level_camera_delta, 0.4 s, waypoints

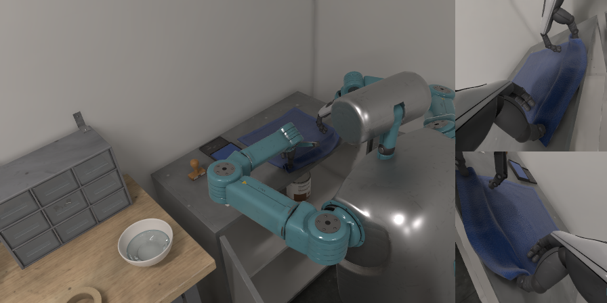R 293 911 1247, 18 98 -5, -84 18 52, 42, tips 15 18 124, 21 75 125, 4 75 125. L 108 911 1095, 2 100 6, 12 5 -99, 41, tips 15 -19 124, 21 -76 125, 4 -75 125. Camera 1735, -7 61 79, 99 12 0

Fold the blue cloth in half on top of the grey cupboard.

R500498500500500500498t500501500i500499500m500500500 L500498500500500500499t500500500i500501500m500500500
